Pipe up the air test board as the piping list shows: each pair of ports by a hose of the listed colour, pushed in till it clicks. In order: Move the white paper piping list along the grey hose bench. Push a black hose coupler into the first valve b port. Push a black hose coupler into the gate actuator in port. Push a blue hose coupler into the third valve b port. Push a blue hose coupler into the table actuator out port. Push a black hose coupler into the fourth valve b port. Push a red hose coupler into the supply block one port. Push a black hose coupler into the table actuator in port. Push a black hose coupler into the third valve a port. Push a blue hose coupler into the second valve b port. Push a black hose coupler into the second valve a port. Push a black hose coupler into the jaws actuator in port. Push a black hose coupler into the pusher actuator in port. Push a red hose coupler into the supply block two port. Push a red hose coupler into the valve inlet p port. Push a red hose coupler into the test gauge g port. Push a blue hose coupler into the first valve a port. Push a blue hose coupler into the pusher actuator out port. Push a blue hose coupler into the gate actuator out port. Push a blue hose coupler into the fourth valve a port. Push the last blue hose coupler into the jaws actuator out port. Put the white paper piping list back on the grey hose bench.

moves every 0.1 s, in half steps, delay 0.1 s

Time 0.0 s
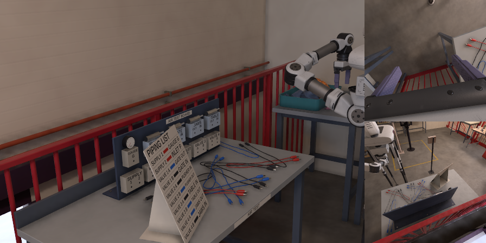C517 R706622783500600500429500429110e633596740

hold
E490503
E465509
E433517
E409523
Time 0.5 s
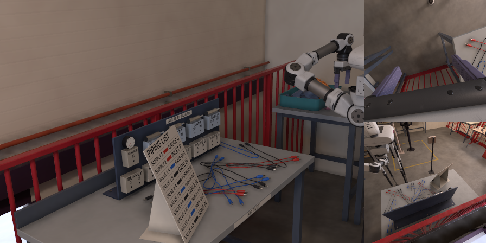C517 R706622783500600500429500429110e633596740

E404525
E420521
hold
hold
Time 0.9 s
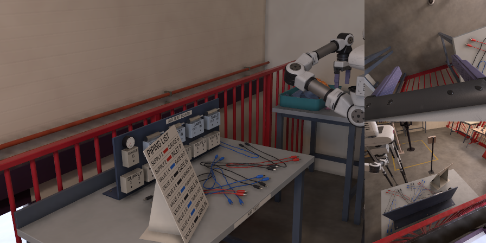C517 R706622783500600500429500429110e633596740

hold
hold
hold
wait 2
R490478493499498499460
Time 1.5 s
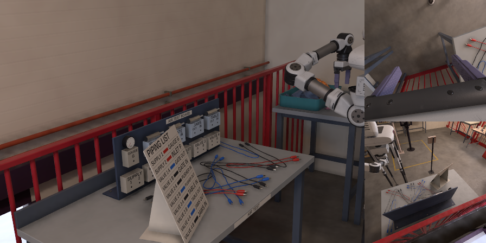C517 R706622783500600500429500429110e633596740

R476458482496494496460
R452456463490486490460e463482449
R429466449486480483500e441484421
R417480439483474480500e430508412
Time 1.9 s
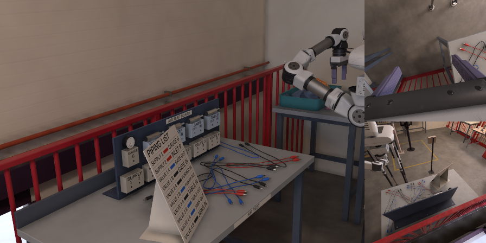C517 R698615777506600496435500424106e629593735

R414494436483472477460e428530411
R415506440483470474460e432526392
R415512443482468473460e438530384
R414518445483468472473e448534380
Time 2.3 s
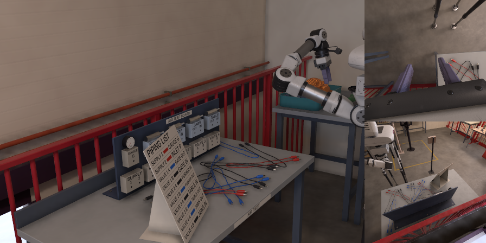C517 R680614764525596487453501412048e614597713

R412522449487468470500e458538375
R412520452490468470500e471534371
R414516450492470472500e483530378
R415514449493474476500e489542392
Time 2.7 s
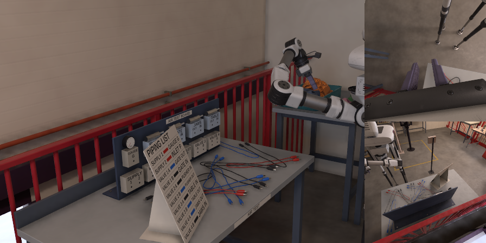C517 R661618753549586488476501403028e604605686

R420516450494476477500e495550409
R431514459497484483500
R446510469499490490500e504518451
R472506483499496496500e506496472
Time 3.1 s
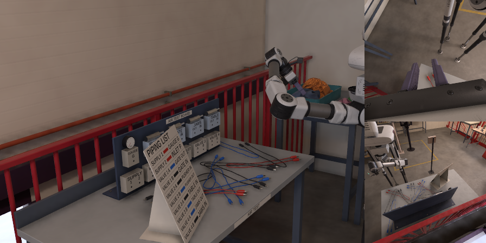C517 R645621743563577495491501400028e603614666

R492502494
hold
hold
hold
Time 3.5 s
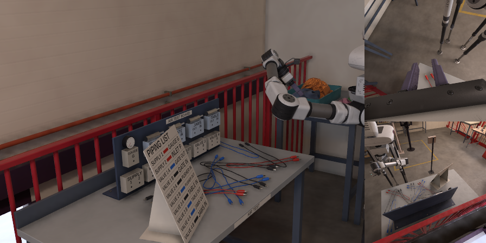C517 R642621742564577495492500400028e604614662

B500502500
B500504500
B501507501
B501510501
B501513502
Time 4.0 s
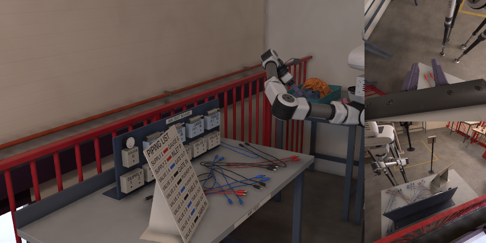C517 R641621740564577495492500400028e602614661

B501516502
B501519502
B501522502
B501524502
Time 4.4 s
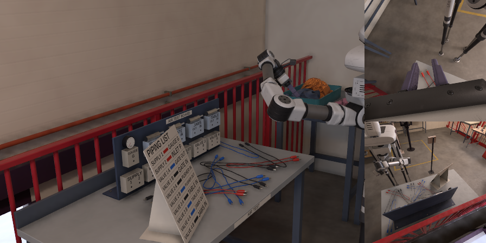C517 R635621735564577495493500400028e597614656

B502527503
B502529503
B502531503
B502533504
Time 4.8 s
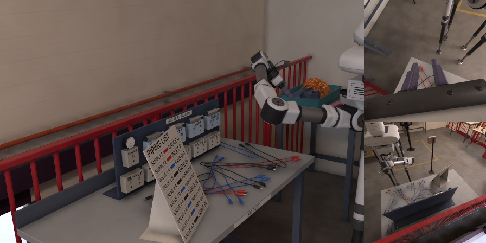C517 R626621727564577496494500400028e588614647

B502536504
B502538504
B503539504
B503540504
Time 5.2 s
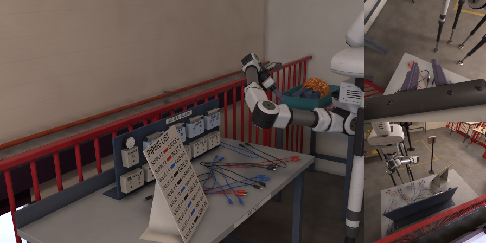C517 R613621715564577497495500400028e577614635

B502541504
B502543505
B503544505
B503544505
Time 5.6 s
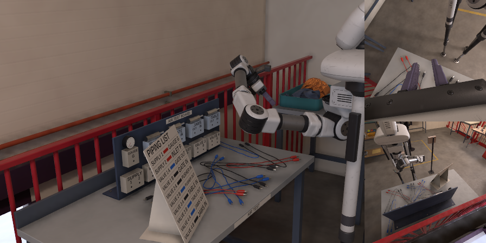C517 R599621702564577498496500400028e563614621

B503545505
B503545505
B503545504
B502545504
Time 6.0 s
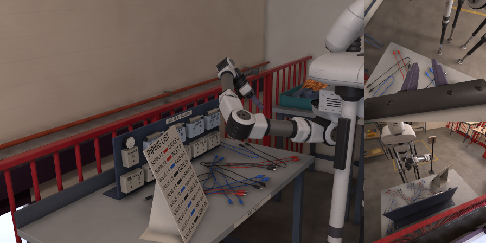C517 R583621687564577499498500400028e549614605

B502545505
B503545505
B503544505
B503543505
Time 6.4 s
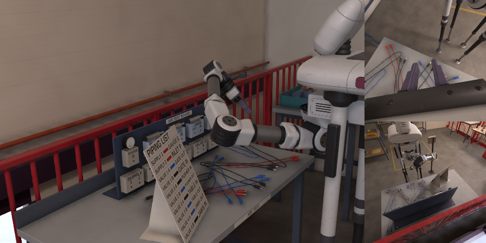C517 R568621671564577499499500400028e535614589

B503542505
B502541504
B502539504
B502538504
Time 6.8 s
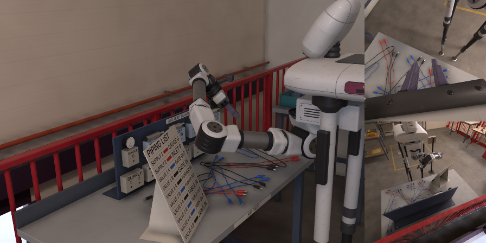C517 R554621657564577500500500400028e522614574

B502536504
B502534503
B502532503
B502530503
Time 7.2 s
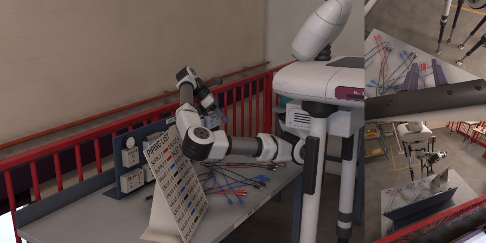C517 R542621644564577501502500400028e511614561

B502527503
B502525503
B502522503
B501520502
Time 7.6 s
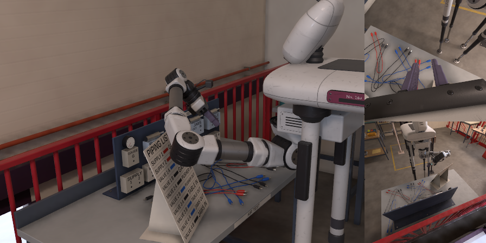C517 R532621634564577502502500400028e502614551

B501517501
B501514501
B501511502
B500508501
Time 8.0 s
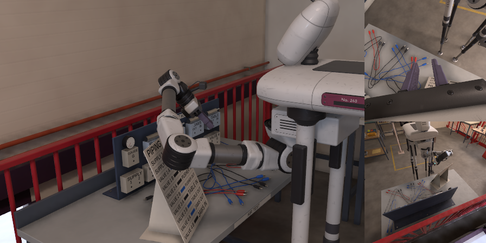C517 R527621628564577502503500400028e497614545

B500505500
hold
hold
hold
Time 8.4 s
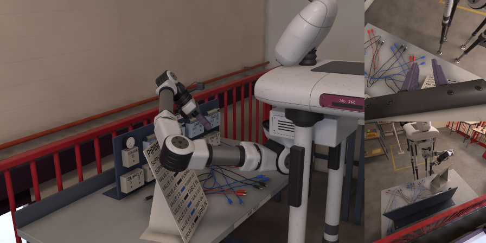C517 R525621626564577502503500400028e495614543

hold
hold
R481488495497496500516
R460474491496488501500e513462484
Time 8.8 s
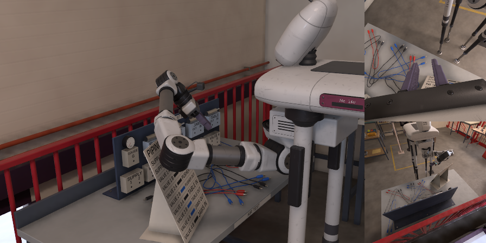C517 R525621626564577502503500400028e495614543

R442466488490470500500e527438466
R433464487486454501500e531438462
R430468489483444501500
R430474492480442498500
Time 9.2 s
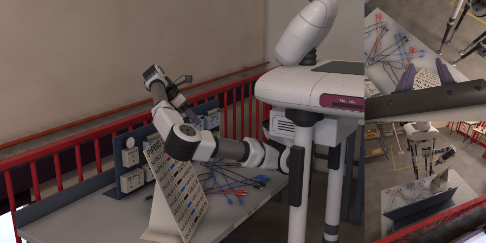C517 R512614623562577512529492405044e500604537

R431478491481440495500
R432482488482440494500e520480477
R429488485484440492500
R427496482485440491500
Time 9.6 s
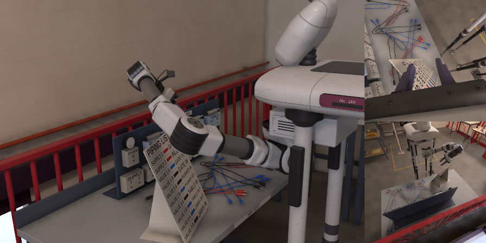C517 R496609621556578528567477429044e505597532

R427506476487444490500
R430512474488452489500
R440516476493466491500
R455518482496480495500
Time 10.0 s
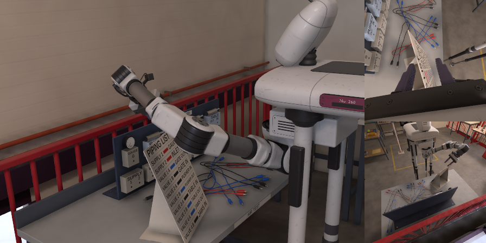C517 R481610616549577541586465462044e508595527

R476512489499490498500
Re503494498
hold
hold
